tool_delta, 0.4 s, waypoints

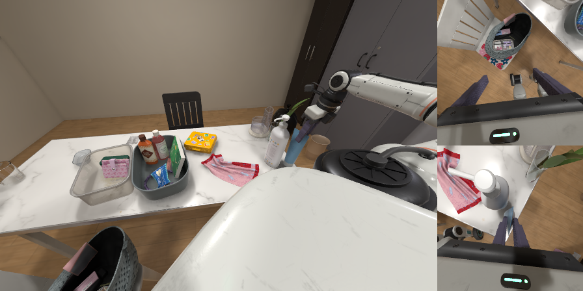R 361 381 517, -9 98 18, 89 0 46, 16. L -383 268 -14, 0 100 0, 59 0 81, 128. Camera 1311, 0 63 77, 100 0 0

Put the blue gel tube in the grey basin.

R477431458501494500484 L500500500500500500500
